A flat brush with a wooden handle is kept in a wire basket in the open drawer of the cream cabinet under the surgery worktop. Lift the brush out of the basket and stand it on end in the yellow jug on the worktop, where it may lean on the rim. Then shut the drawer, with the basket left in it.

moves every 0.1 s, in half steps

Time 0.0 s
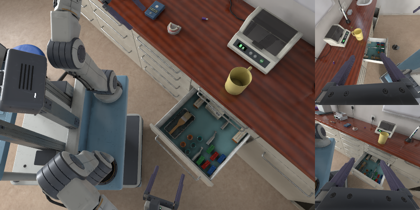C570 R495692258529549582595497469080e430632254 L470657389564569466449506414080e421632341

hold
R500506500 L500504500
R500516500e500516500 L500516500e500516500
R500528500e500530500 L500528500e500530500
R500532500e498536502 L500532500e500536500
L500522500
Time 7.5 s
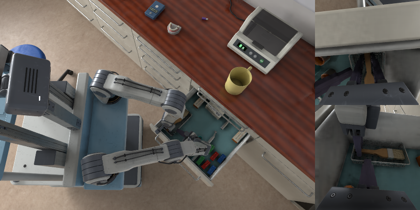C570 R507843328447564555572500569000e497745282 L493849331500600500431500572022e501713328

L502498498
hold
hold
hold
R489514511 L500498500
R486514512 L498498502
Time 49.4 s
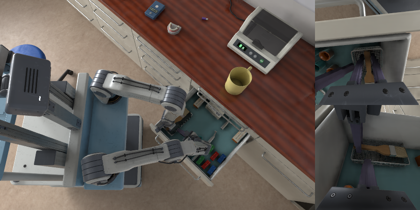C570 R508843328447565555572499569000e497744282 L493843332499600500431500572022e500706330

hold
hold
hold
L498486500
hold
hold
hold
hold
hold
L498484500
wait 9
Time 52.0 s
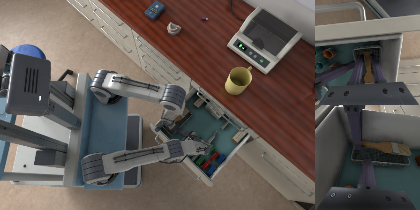C570 R507842328447565555572500569000e498743282 L493838332500600500431500572022e499701329

R521432478 L500384500500498500500
R532418470500504500500 L500370500500494498500
R532418470502508500500 L502364500498486496500
R528422469502516500500 L508362499497476490500
R522428468504524502500 L516364498494466485500
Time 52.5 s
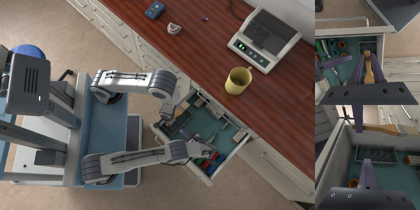C570 R512827323450564558575499566000e502727278 L494811331503600499426503568022e489674333

R512434465506528503500 L527368497492460481500
R507442463506530503500 L535370496490458481500
R499448460506530503500 L541374495488458480500
R495452457506532503500 L545376495486460480500
R489456454506532503500 L545378497484460480500
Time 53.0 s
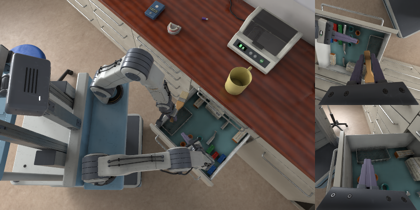C570 R513815315462561570587498548000e503711268 L501784330517598494411518542022e469651341

R485460454506532503500 L546380500482460480500
R482466451506530503500 L546382502482460480500
R480470451506530503500 L546386504481462478500
R478476449504530502500 L548388506481462478500
R476480449504532500500 L547390508478462479500
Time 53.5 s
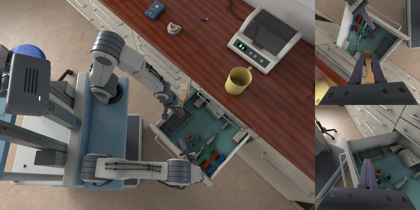C570 R510808305479557579596498527000e502701256 L511759330534593488407536513022e448640349

R474486447504532500500 L547390510478462479500
R472492446502532502500 L549390514476464481500
R470498446502532502500 L552390516476464481500
R470502448502532502500 L556392519476464481500
R470506448500532502500 L560394521474464481500
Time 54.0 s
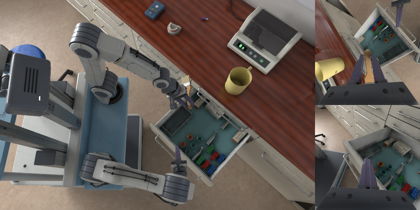C570 R504806294498556583600499504000e498698242 L521736333550585484414547481022e433636354

R472510450500530502500 L564394524474464483500
R473514452500530502500 L567394528474464485500
R477520455500530502500 L573392531474464485500
R481524459500532502500 L579394534472464484500
R486528464498532502500 L582396536469464486500
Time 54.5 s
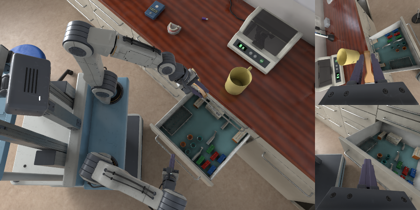C570 R498809284516556582598500481000e494701229 L536714338563575483428549450022e429636355

R491534471498532502500 L586398539469464488500
R499540476498532502500 L590398539467466488500
R510546487498532502500 L596402542467466490500
R519552496498532500500 L599408544465468490500
R524552503498530500500 L605418545465468492500
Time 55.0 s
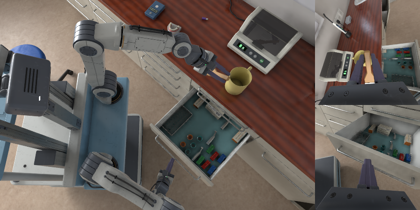C570 R499818280534557575591501459000e493710223 L555693346573567483447538424022e437637356

R524548505498526500500 L608426543465470492500
R518534504498518500500 L612440542463470491500
L614452540463472491500
L617470536461474491500
L613486530463476491500
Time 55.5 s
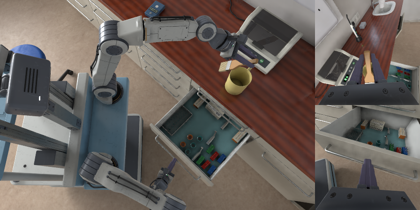C570 R502824280543557570585500448000e495718225 L579681354579559482467516407022e455642359

L598498524467478492500
L576502517473484493500
L547502512483490494500
hold
hold
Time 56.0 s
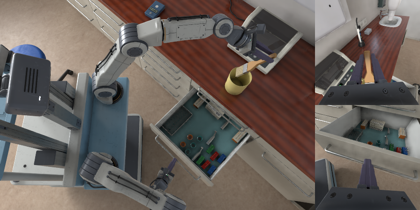C570 R502824280543558570585500448000e495718225 L594681357583552481477500403022e468649361

hold
hold
L500524500
L500552500
L500584500
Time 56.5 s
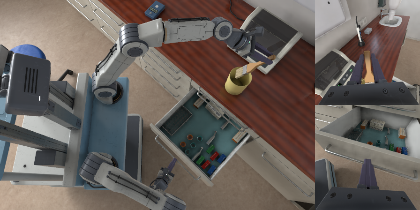C570 R502824280543558570585500448000e495718225 L594686358583552481477500403022e468649361

L500600500
L500608500
L500606500
L498592500
L498574502
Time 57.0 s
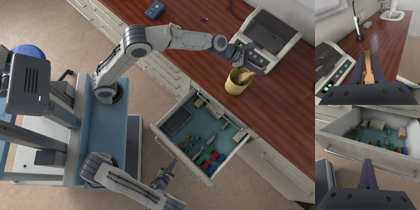C570 R502824280543558570585500448000e495718225 L594707357583552481477500403022e471651361

L498554500
L500540502
L500522500
L500512500500500500526
hold
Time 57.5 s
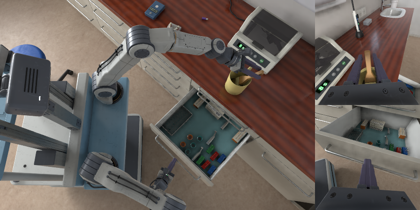C570 R502824280543558570585500448000e495718225 L594713358583552481478500403045e473653362

hold
hold
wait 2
R512500514 L484486502
R525500525 L467472506
R536498537 L446454512
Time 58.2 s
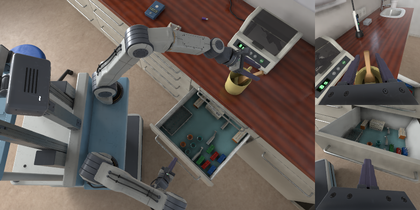C570 R503825282542558570585500448000e496718228 L592712358583552481478500403048e471652362

R541498541 L434446514
R552498553 L426440515
R567500564 L424440515
R585500583 L432448514
R596500592 L444458511
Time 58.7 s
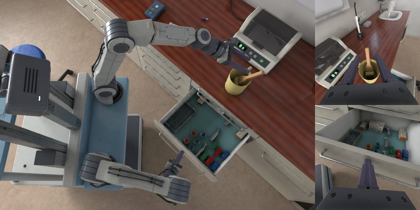C570 R514824293542558570585500448000e502716245 L577700361583552481478500403048e456643361

R601500599 L465474508
R603500601
R605500601
R605500599
R605500599
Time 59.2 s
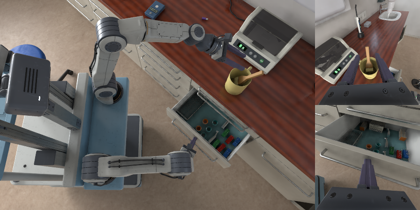C570 R535824312542558570586500448000e503714267 L573697362583552481478500403048e451641361

R603500599
R603500599
R603500599
R601500597
R599500595
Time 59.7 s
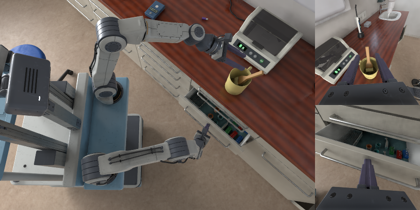C570 R556824332542558570586501449000e502720281 L573697362583552481478500403048e451641361

R587500581
R572502567
R555502549
R540502535
R529502526
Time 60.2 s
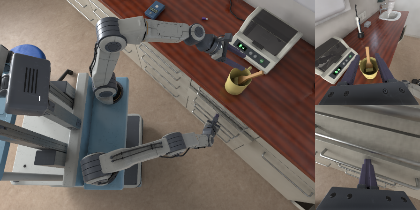C570 R570824346542558570586500449000e499730287 L573697362583552481478500403048e451641361

R524500519
R520500517
R519500512
R513500510
hold
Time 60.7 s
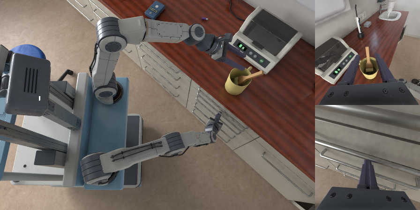C570 R573824349542558570586500448000e498735288 L573696362583552481478500403048e451641361

hold
hold
R493496487
R477488473
R455480452
R441476440
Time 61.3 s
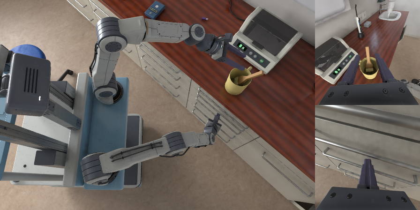C570 R570823346542557570585500448000e499729287 L573697362583552481478500403048e451641361

R435472434
R435472436
R444476443
R455482454
R471488472
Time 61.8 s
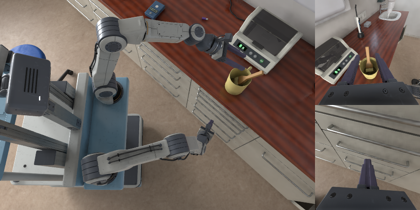C570 R558818334543557570585500448000e501714282 L573697362583552481478500403048e451641361

R486494486
hold
hold
hold
hold
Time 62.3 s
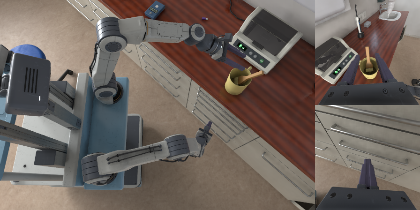C570 R556817332543557570585500448000e501712281 L573697362583552481478500403048e451641361

hold
hold
hold
hold
hold
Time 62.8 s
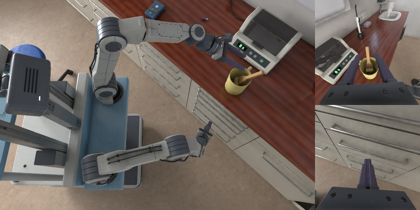C570 R556817332543557570585500448000e501712281 L573697362583552481478500403048e451641361

done
